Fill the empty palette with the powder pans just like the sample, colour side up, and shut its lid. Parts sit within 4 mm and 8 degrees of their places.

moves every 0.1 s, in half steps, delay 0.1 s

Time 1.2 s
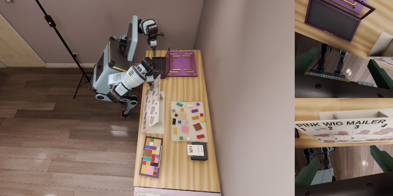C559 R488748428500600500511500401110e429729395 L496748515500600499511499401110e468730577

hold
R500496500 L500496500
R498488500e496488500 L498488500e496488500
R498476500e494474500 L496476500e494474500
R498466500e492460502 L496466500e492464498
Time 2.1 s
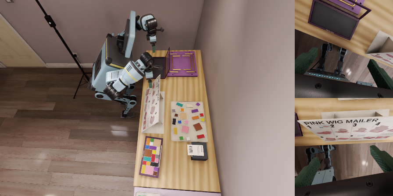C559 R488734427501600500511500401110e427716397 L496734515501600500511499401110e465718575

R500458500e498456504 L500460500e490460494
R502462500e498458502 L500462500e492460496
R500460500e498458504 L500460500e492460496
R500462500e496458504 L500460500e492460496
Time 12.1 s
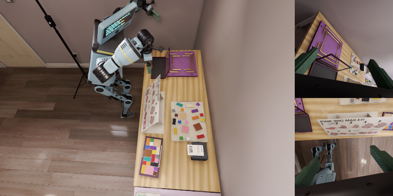C559 R488697428500600500511500401110e425675400 L510738618572546449504423437110e404748663

L457516539502484528500e464474505
L459512532503486527500
L459510526504486526500
L462506521504486526500e476468503
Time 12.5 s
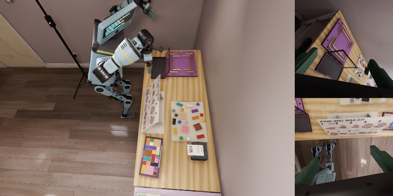C559 R488697428500600500511500401110e425675400 L501741625567561458527427437110e397742664

L465506515504486526500e480456502
L466502510506488524500e486456502
L469502504506490524500
L473502500507490523500
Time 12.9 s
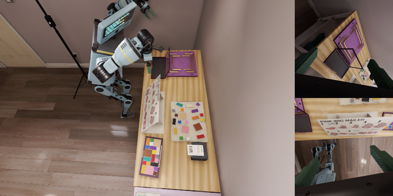C559 R488697428500600500511500401110e425675399 L493742627558574466545436438110e394734664

L475498496509490522500e501458499
L476500492509492522500e507468499
L479502489509492522500e514470498
L481498488508492520500e516468496
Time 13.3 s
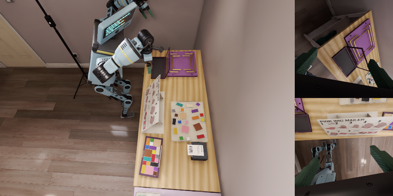C559 R488697428500600500511500401110e425675400 L488742626547585475559449438110e396726664

L482498484508494520500e516468496
L485500481508496517500e520472495
L487502480508496517500e527476494
L485502478508496517500e527478494
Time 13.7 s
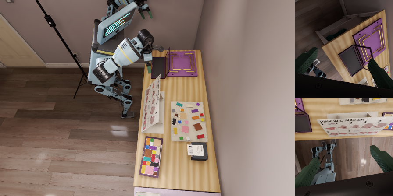C559 R488697428500600500511500401110e425675400 L485741622536592482568461438110e400720663

L487502477508496515500e527482494
L490502477508496515500e530486494
L490504477508498515500e530488494
L490504477506498513500e529486493
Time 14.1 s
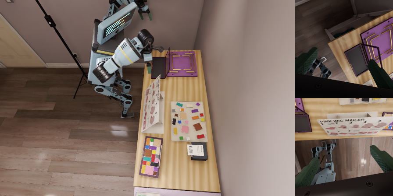C559 R488697428500600500511500401110e425675400 L482742617526596488573473437110e407716661

L491504476506498513500e527488494
L491504478505500512500e531494493
L491504478505500512500e530498494
L494504478504500510500e527498494
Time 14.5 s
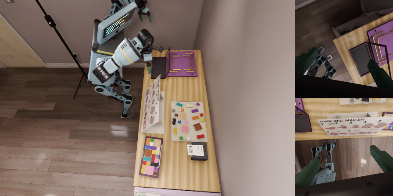C559 R488697428500600500511500401110e424675400 L480743612517598493576482437110e413715660

L494506478504500510500e529500493
L492506480504500510500e527502494
L492504483504500507500e524502494
L494504484504500507500e524504494
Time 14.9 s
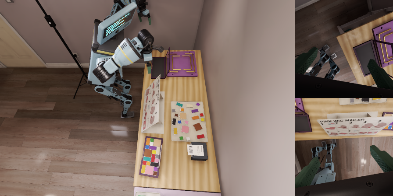C559 R488697428500600500511500401110e424675400 L479744608510599496577489437110e419715659

L494506484504500507500e524506494
L494504484503500506500e522504494
L495504486503500506500e519506497
L495506488503500506500e520508495
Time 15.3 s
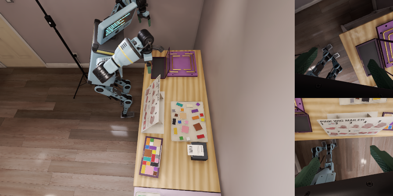C559 R488697428500600500511500401110e425675400 L477745605506600498577495436110e423716657

L495504488501500504500e517508495
L496502490501500504500e513504496
L496502490501500504500e513504496
L498504491501500504500e514504495
